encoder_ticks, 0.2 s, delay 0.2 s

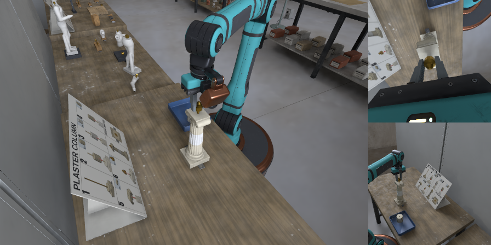R joints -13 -17 108 0 89 -58, 471 93 274, 0 0 -100, -94 33 0, 27. Camera 913 439 717, -54 -50 -68, -69 72 2
1903,1855,3275,2048,3059,1388,27

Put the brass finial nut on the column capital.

1902,1855,3279,2048,3056,1388,21
